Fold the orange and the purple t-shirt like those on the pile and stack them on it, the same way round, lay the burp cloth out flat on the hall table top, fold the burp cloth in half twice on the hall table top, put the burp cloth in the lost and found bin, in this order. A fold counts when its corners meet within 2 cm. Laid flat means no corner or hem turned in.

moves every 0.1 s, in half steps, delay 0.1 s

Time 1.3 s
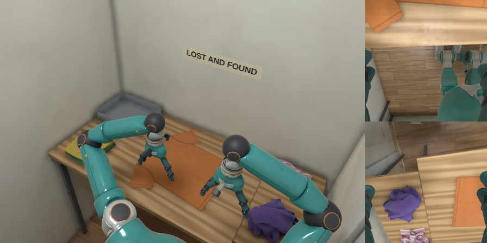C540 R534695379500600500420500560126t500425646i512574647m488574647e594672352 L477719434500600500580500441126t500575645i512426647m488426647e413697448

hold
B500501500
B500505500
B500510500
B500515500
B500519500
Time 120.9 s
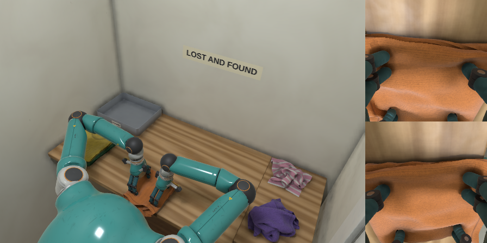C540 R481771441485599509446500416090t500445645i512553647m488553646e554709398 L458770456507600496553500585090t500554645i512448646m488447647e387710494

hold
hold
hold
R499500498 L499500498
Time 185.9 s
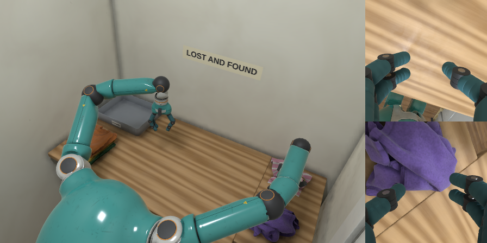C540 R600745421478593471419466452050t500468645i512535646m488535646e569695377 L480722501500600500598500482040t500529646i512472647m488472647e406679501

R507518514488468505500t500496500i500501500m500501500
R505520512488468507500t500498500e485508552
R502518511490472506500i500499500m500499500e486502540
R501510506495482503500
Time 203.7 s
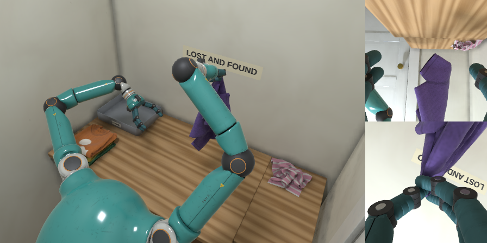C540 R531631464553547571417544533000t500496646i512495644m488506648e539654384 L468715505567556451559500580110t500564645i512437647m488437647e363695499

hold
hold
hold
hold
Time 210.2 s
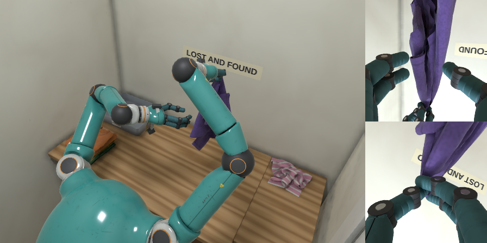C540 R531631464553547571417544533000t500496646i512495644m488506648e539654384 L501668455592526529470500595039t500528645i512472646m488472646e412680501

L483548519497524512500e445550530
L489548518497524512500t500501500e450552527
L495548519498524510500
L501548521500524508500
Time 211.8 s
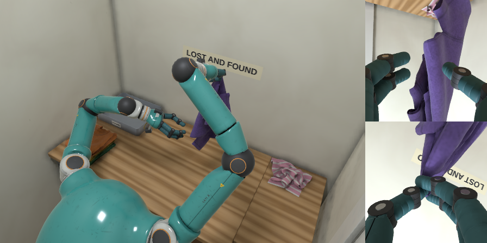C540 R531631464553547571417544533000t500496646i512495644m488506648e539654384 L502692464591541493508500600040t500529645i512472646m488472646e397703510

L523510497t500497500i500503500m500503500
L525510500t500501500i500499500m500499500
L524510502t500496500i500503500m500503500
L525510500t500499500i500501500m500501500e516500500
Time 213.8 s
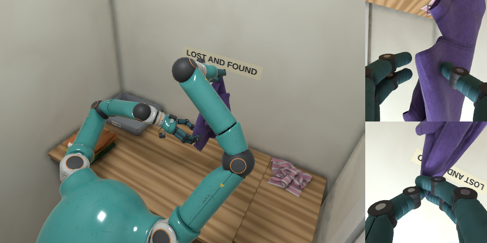C540 R531631464553547571417544533000t500496646i512495644m488506648e539654384 L515698463591541493507500600030t500524645i512476646m488477646e409706510

Lt500487496i500510498m500510498
Lt500498500i500501500m500501500
Lt500494499i500505499m500505499
Lt500493499i500506499m500506499
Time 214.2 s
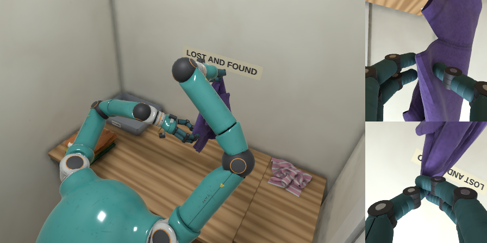C540 R531631464553547571417544533000t500496646i512495644m488506648e539654384 L515698463591541493507500600019t500518643i512481645m488481645e409706510

Lt500486495i500511497m500511497
Lt500487495i500511497m500511497
Lt500487494i500512496m500512496
Lt500491497i500509498m500509498
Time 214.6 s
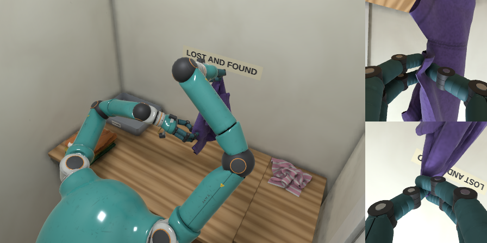C540 R531631464553547571417544533000t500496646i512495644m488506648e539654384 L515698463591541493507500600000t500506640i512490643m488491643e409706510

Lt500489496i500510497m500510497
Lt500488495i500511496m500511496
Lt500487494i500512495m500512495
Lm500513495
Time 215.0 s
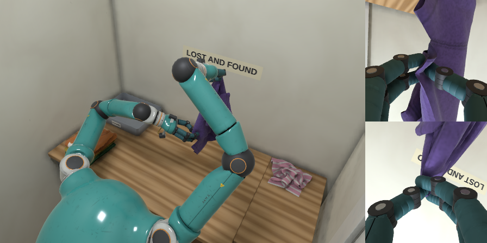C540 R531631464553547571417544533000t500496646i512495644m488506648e539654384 L515698463591541493507500600000t500506641i512491644m488491644e409706510

Lt500487493i500513495
Lt500486493
Lm500514494
hold
Li500514494
Lt500485492
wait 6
R500504498500498502500 L493498502
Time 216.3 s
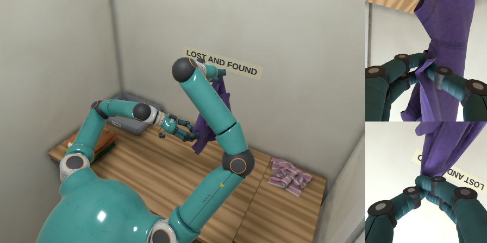C540 R531631464553547571417544533000t500496646i512495644m488506648e539654384 L515698463591541493507500600000t500505642i512492645m488492645e409706510

R503508497499496504500 L486496509500502502500
R507514496499496506500 L478492515499502504500
R510522494496494507500 L472490522501502506500
R510528492496490507500 L467490525501502506500
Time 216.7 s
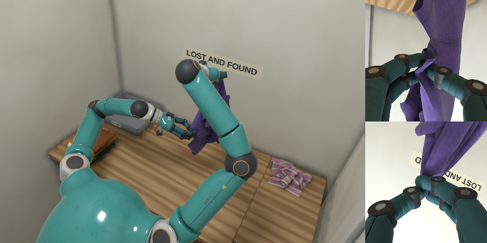C540 R532634463548550572414541529000t500496646i512495644m488506648e542656382 L511696467590543492509500600000t500505642i512492645m488492645e404705510

R511532490498490510500 L462486528501502506500
R511536490497490512500 L459486527500502508500
R510538494495488511500 L459484527500502508500m500514493
R509540496495490511500 L460484528502504509500
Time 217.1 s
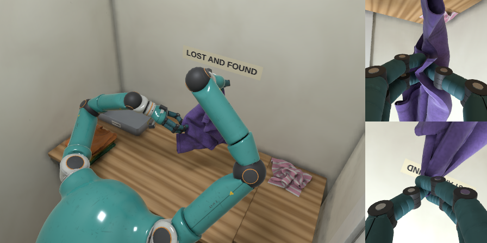C540 R534642462538555574409535521000t500496646i512495644m488506648e549661379 L502693473587548491510500599000t500505642i512492645m488492645e395704510

R510540494495492511500 L460482529502504509500
R508544494495492511500 L462480530500504508500
R505546495493492513500 L463480532500504508500
R505544495493492513500e518520484 L467480533502504509500e477488494
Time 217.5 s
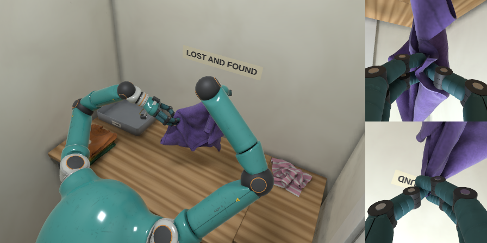C540 R535652460529561574405527514000t500496646i512495644m488506648e555667376 L494689479584554488514500599000t500505642i512492645m488492645e389702509

R503542495493494513500 L471480536502504509500
R504546493493494513500 L471476536502504509500
R506550493493494513500 L471474536502504509500
R504550493493494513500 L471476534502504509500
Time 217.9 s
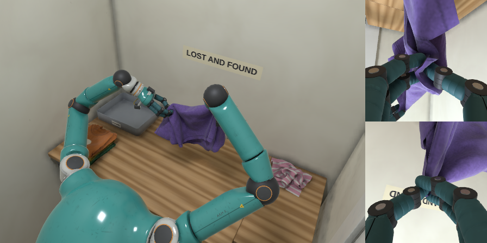C540 R536662459519567572402519509000t500496646i512495644m488506648e559672373 L487685487580559487517500599000t500505642i512492645m488492645e386700508

R502548492493494513500 L474480533500504508500
R501544496493494511500 L476484529501502506500
R500540498494494509500 L481486526501502506500
R499530498 L485488521501502504500
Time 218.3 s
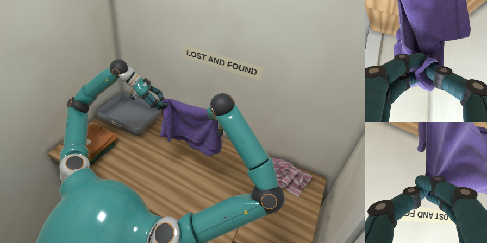C540 R536672458511571569401511504000t500496646i512495644m488506648e563678370 L482681494576563485519500598000t500505642i512492645m488492645e385698508

R499520498497498503500 L488492514
R499510498 L492494506501500502500
L497498503
hold
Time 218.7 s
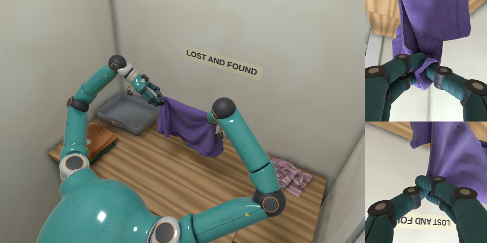C540 R535675457509572568401510503000t500496646i512495644m488506648e564679369 L480679496575565485520500598000t500505642i512492645m488492645e386697507

hold
hold
hold
hold
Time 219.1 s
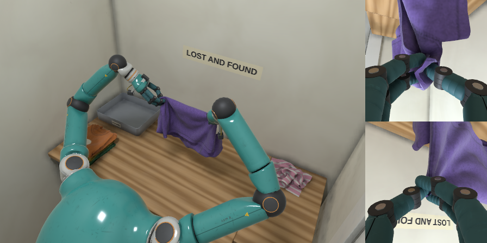C540 R536675457509572568401510503000t500496646i512495644m488506648e564679369 L480680496575565485520500598000t500505642i512492645m488492645e386697507

hold
hold
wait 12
R496502493 L494500492
R490506483500500502500e500496484 L488502483
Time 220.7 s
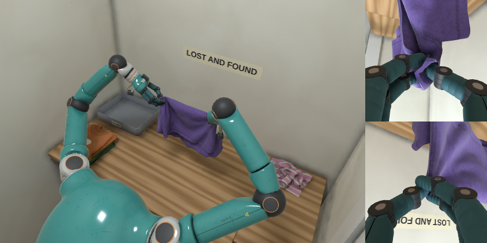C540 R535675457509572568401510503000t500496646i512495644m488506648e564679369 L480680495575565485520500598000t500505642i512492645m488492645e385697507

R480510471498500501500 L480506473501502502500
R472514460498500501500 L476512463503502505500
R466522455495500503500 L470516456505502505500
R462528452495500503500 L467518451504504507500
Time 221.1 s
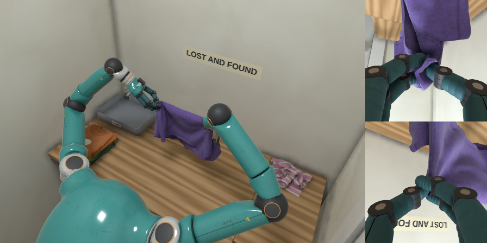C540 R529678449508574567400508503000t500496646i512495644m488506648e564679364 L474682488573567486521498598000t500505642i512492645m488492645e380697506

R462532452495502503500 L466524453504504507500
R466536455493502504500 L467528457504504507500
R471546460491500504500 L470536464506504510500
R475554465491500504500 L475544469506504510500
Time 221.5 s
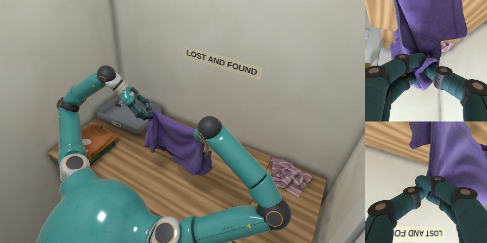C540 R522687439507577563400506503000t500496646i512495644m488506648e565681358 L467689478568572487524496597000t500505642i512492645m488492645e374697505

R484560480493500504500e504512474 L486552482506504510500
R491566494492500506500 L498560493508506510500
R499568504491500504500 L505566503508506510500
R506568510491500504500 L510568511506504510500
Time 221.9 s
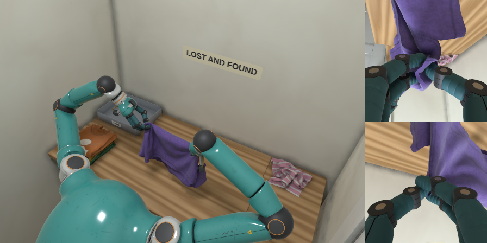C540 R519701437505581559400503503000t500496646i512495644m488506648e566684355 L466702476563577489527492596000t500505642i512492645m488492645e371700504

R511566515493500504500 L514568518504502507500
R516566520495500503500 L519564523505502505500
R522560530495500503500 L525556531505502505500
R528552538 L530550538505502505500
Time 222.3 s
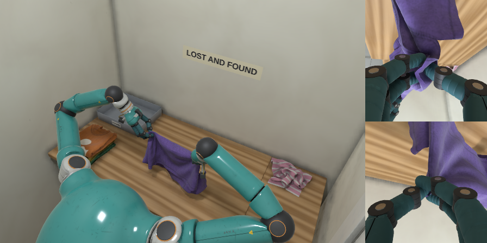C540 R523716441503583555400501503000t500496646i512495644m488506648e568689355 L470716481559580490530490595000t500505642i512492645m488492645e372705506

R531546540496502501500e506514516 L531546542505502505500
R531542540496502501500e507512514 L529546544505502505500
R531544542498500501500 L529546544505502505500
R532548545497500503500 L531546542505500505500
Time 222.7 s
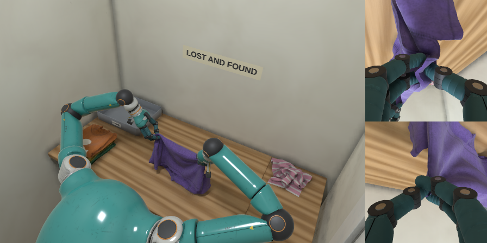C540 R530726450502585552400500504000t500496646i512495644m488506648e570693359 L476726491555583492532488594000t500505642i512492645m488492645e378710508

R533550543495500503500 L531546540505500503500
R531550540496500501500 L529546542505502503500e519518507
R529548542498502501500 L527548543505502505500e523514506
R531546542496502501500 L527548543505502505500
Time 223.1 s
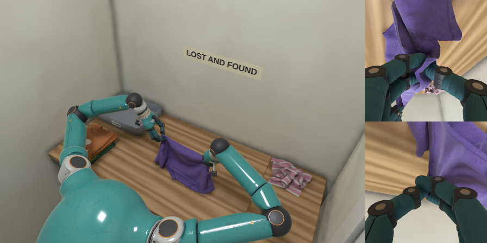C540 R537737460500587549400498504000t500496646i512495644m488506648e571698365 L483737500552585494534486593000t500505642i512492645m488492645e383714510

R531546542496500501500 L529548542505502503500
R529548542495500503500 L531550540505500505500
R529544542497500503500 L533546541507500506500
R531544542498500501500 L535546543507502504500
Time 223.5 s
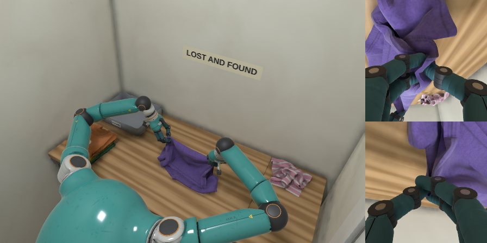C540 R543746468499589546400496505000t500496646i512495644m488506648e572701371 L489746508549587496535485592000t500505642i512492645m488492645e388718511

R531548540496502501500 L533548543505502503500
R531548542495502503500 L529550542505500505500
R529550542495500503500e497522536 L529548540507500506500
R529550542496500501500e493518537 L528546538507502506500
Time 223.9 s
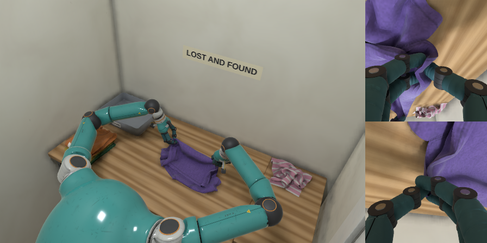C540 R550758478497590543400494505000t500496646i512495644m488506648e571708380 L497758518545589500537482591000t500505642i512492645m488492645e398724511

R526546537496500501500 L527542533505502503500
R523540532 L524536528505500503500
R519532525498502501500 L520526521505500503500
R513522515 L513518515
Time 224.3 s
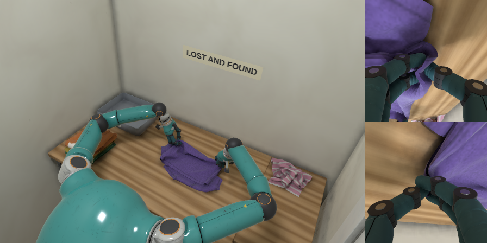C540 R556767485496592540400493506000t500496646i512495644m488506648e570713388 L502766525542591502539480590000t500505642i512492645m488492645e405728511

R504510507 L506508510
R501502502
hold
hold
hold
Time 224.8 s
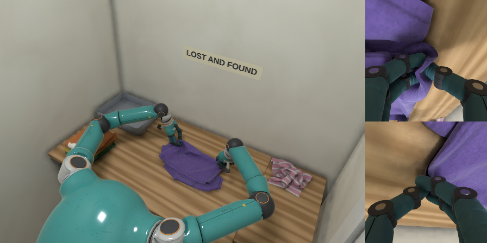C540 R556768486496592540400493506000t500496646i512495644m488506648e569713389 L503767526542591503539479590000t500505642i512492645m488492645e406728511

hold
R500498498t500530479i500484489 Lm500514494
R503496497t500523485i500490493m500478488 L500496500t500491496i500508496m500509496
R505494497t500503496i500508500m500496496 L498494501t500506501i500496500m500496500
Rt500498499i500510502m500499498 Lt500511503i500493501m500493501
R502496499t500487500i500518503m500508499 L498498501t500521504i500484502m500484502
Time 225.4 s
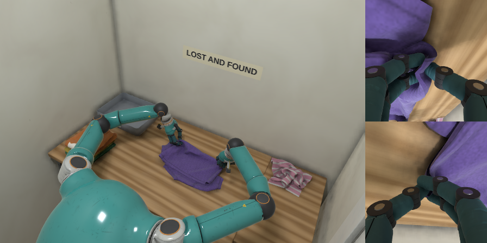C540 R557767486496592540400493506000t500495644i512500643m488508647e569713388 L503767526542591503539479590004t500510643i512489645m488489645e405728511

R502498499t500476501i500523503m500518499 L498498501t500521502i500482501m500482501
Rt500470500i500526502m500526499 L498498501t500513501i500487501m500487501
R500500498t500483500m500517500
Rt500494500m500508500 Lt500501500m500498500
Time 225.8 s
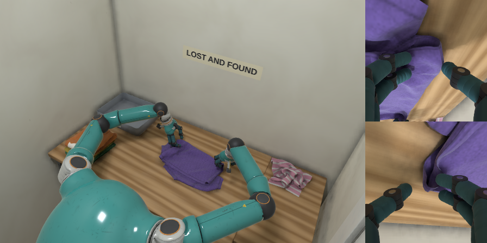C540 R557767485496592540400493506044t500467645i512526647m488530646e570713388 L502766526542591503539479590039t500529646i512473647m488473647e405728511

Rt500501500m500501500
Ri500502500
hold
hold
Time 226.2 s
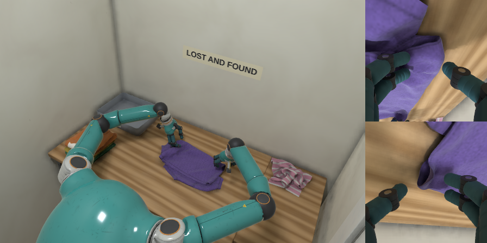C540 R557767485496592540400493506046t500468645i512530647m488531646e570713388 L502766526542591503539479590040t500529646i512472647m488472647e405728511

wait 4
R505492497 L498490501t500501500i500499500m500499500
R508482494t500499500i500501500m500501500 L493478502t500503500i500497500m500497500
R513468491 L486466507
R515460489t500498500i500503500m500502500 L481458510t500503500i500496500m500496500
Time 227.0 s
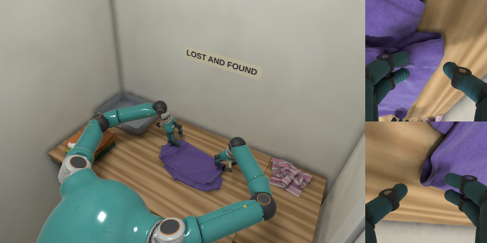C540 R559763484496592540400493506047t500467645i512531647m488531646e570711386 L501762527542591503539479590044t500531646i512470647m488470647e404725511

R514454491499494498500i500502500 L483456512500502502500t500503500
R512456493497488497500 L487458513501502506500
R504470493493480496500 L493470504500504508500
R498484491489474493500e494486515 L493484494499506512500i500499500
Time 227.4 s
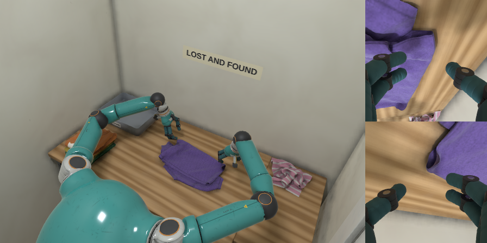C540 R561755482495592538400494500049t500466645i512533647m488533646e570709385 L498754530540592503540480589049t500534646i512468647m488468647e404722511

R494488490490470491500e494486515 L490490489501506515500
R491490487490470491500e493488511 L489490485501504513500e511488498
R486494482487470493500 L488494481501504515500e513488499
R484492480487470493500 L487494478501506515500e513486499
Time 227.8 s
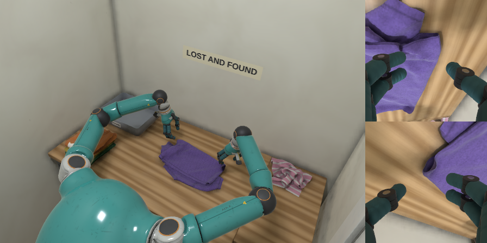C540 R559753479493595529403499478050t500466645i512533647m488533646e569706388 L495752527530595501545484588050t500534646i512467647m488467647e407718511

R482490479490470491500 L486492472501506515500e504484499
R477494476490470491500 L483494467499506514500e506490499
R472496471489470493500 L480492464499506514500e504492499
R468494470489470493500 L479494460501506513500e498492500
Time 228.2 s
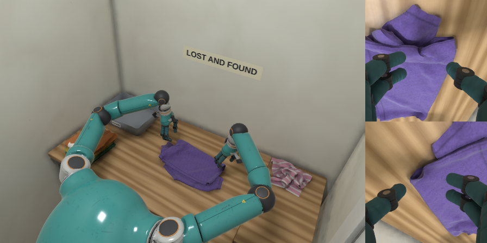C540 R554751473493598518412502453050t500466645i512533647m488533646e568704389 L491750519519598500552490585050t500534646i512467647m488467647e408715511

R465498467488470491500 L476500455501506515500e498492500
R461496466488470491500 L474498455499506514500
R457496463489468493500 L473496450499506512500
R456502459489470493500 L471500448501504515500e496482499
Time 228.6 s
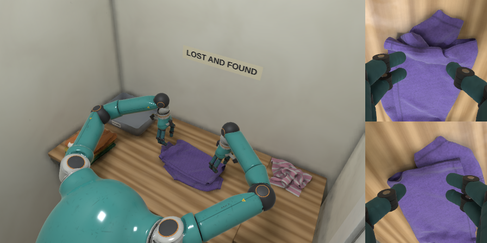C540 R545750465496600508425503433050t500466645i512533647m488533646e567702389 L485750509509600500556495583050t500534646i512467647m488467647e407713511

R462500462489474493500 L475498451501504513500e499470498
R467498467489476493500 L477498458500504510500e494480499
R473498475493482496500 L481498467498504508500e496488499
R481500483494488499500 L489498479499502506500e502488499
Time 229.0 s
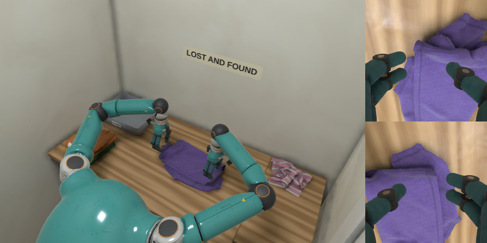C540 R538750458500600501438501421050t500466645i512533647m488533646e567701389 L480749500501600501559499581050t500534646i512467647m488467647e406708510

R492500492 L495500488e502490499
R496502499
hold
hold
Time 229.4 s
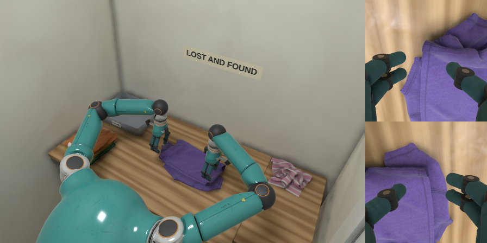C540 R537750457500600500440500420050t500466645i512533647m488533646e567701389 L479749498500600500559500581050t500534646i512467647m488467647e406707510

R500504502502500499500t500501500i500499500 L501504502502500499500t500499500
R500512502505500497500t500500501 L501512502505500497500i500501500m500501500
R499520504508500494500t500504500i500496500m500497500 L500520502507500496500t500495499i500504499m500504499
R499526504510500492500t500503500i500497500 L500526502510500494500t500497500i500503500m500503500
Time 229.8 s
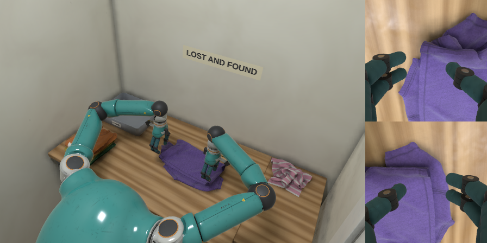C540 R537753457503600503440504420048t500467646i512531647m488532646e567702389 L479752499502600504559496581047t500532645i512468646m488469646e405708511

R497530505513500491500t500506499i500495499m500496500 L502532500513500491500t500495499i500504499m500504499
R498532508514500491500t500513497i500490498m500490499e504504491 L504536499513502489500t500489498i500508499m500508499
R497534505515500489500t500502500i500498500m500499500 L504536499515502489500t500499500i500501500m500501500
R497534503515500489500t500507499i500494499m500494499 L502534499515500489500t500494499i500505500m500505500
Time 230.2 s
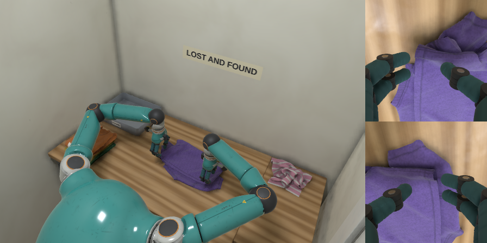C540 R536760459511599513441517421031t500476644i512524646m488525646e568703387 L480759499509599514559483579033t500524644i512474646m488474646e402711511

R498536501513500491500t500496502i500502501m500501501 L500536498513500491500t500503501i500500501m500499501
R498534500510500494500t500497501 L500538498510500492500t500502501m500500501
R500532500507500498500 L500534500
R500528500502500499500 L500528500
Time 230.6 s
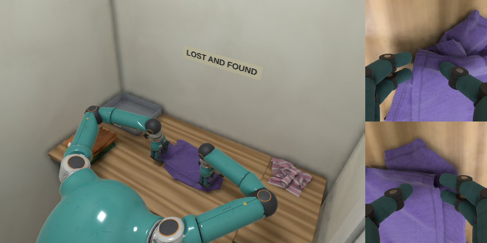C540 R536767459515597521442526423035t500473645i512525646m488526647e569707386 L480767499515597521557474578035t500527645i512474647m488474647e400715511

R500522500 L500520500
R500514502 L500514500
L500508500
R500502500
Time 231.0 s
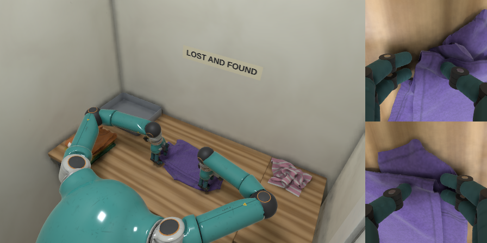C540 R536771460516597521442526423036t500473645i512526647m488526647e570708386 L480770499515597521557474578036t500527645i512474647m488474647e400717512

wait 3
Rm500499500 L502500500m500501500
R501498502t500509497i500494498m500493498 L501502502t500495499i500504499m500504499
R503498503t500520493i500485495m500484495 L501502502t500497500i500503500m500504500
Rt500529488i500477492m500477492 L501500502t500496499i500503499m500503499
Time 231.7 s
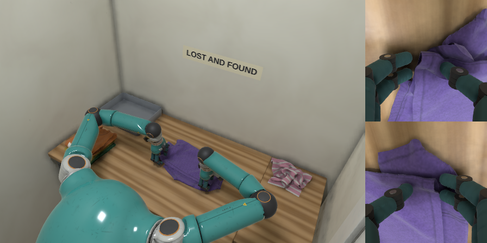C540 R536770460516597521442526423021t500482643i512520645m488519645e569708386 L480771499515597521557474578030t500524645i512477646m488477646e400717512

R501500502t500525488i500479492m500479492 L501498502t500489497i500508498m500509498
R501500504t500516493i500484495m500484495 L501498502t500481493i500515495m500515495
R501500502t500511496i500488497 L501500502t500480492i500517495m500517495
R501500502t500512495i500488496 L501502502t500485494i500514496m500514496
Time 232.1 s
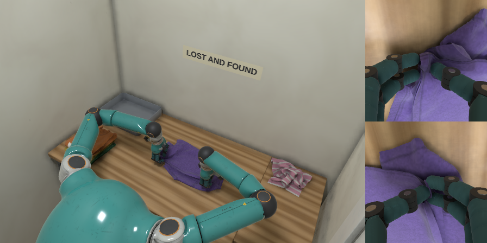C540 R537770460516597521442526423000t500496639i512508642m488508643e569709387 L481770500515597521557474578001t500507639i512489642m488490643e401717512

R501502502t500514493i500486494m500486494 L501502502t500490497i500510498m500510498
Rt500515493i500485494m500485494 L501502502t500491497i500508498m500510497
R500502502t500516491i500484493m500484493 L501502502t500490496i500509497m500511496
Rt500517490i500483492m500483492 Lt500489495m500512495
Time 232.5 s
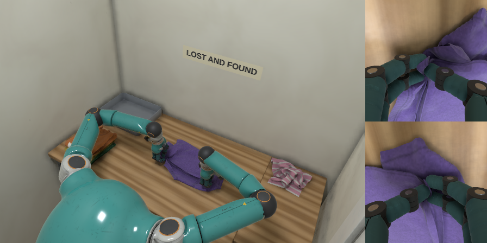C540 R537771461516597521442526423000t500496640i512507644m488508644e569709387 L481771500515597521557474578000t500506640i512493643m488491644e401717512

R501500502t500518490m500482492 L501500502i500510496
R501500502i500483492 Lt500488495m500513495
R501500502m500482491
Rt500518489i500481491m500481490 Lt500488494
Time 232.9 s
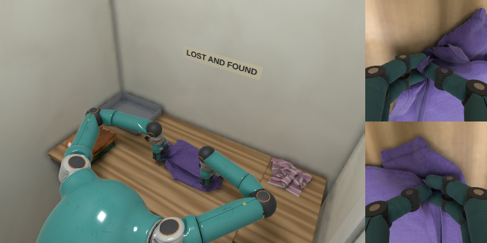C540 R537771461516597521442526423000t500497641i512507644m488507645e569709387 L481771500515597521558474578000t500505641i512493644m488491645e401717512

Rt500519488 Lt500487494i500512496m500514494
Li500512495
Lt500487493m500515494
Lt500486492i500512494
hold
Lm500516493
hold
hold
Li500513494
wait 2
R500496500 L502496500
R501490502 L501490502
